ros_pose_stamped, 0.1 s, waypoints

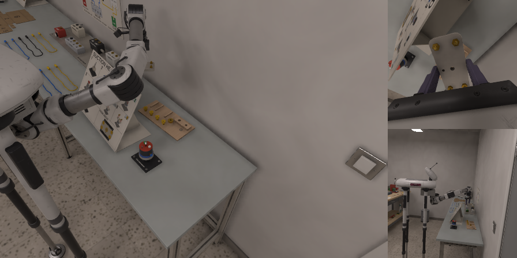R 737 -72 292, 1 -1 -100, 81 58 0, 58. Base. Camera -53 -735 935, 64 29 -71, 50 -86 10
pose: {position: {x: 0.7366, y: -0.0717, z: 0.2916}, orientation: {x: 0.457, y: 0.890, z: -0.002, w: 0.004}}
gripper: {position: 0.0579}
base: {forward: 0.0000, left: 0.0000, turn_left: 0.000}

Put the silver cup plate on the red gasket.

pose: {position: {x: 0.6992, y: -0.1055, z: 0.3126}, orientation: {x: 0.532, y: 0.846, z: -0.002, w: 0.004}}
gripper: {position: 0.0477}
base: {forward: 0.0003, left: 0.0003, turn_left: 0.000}
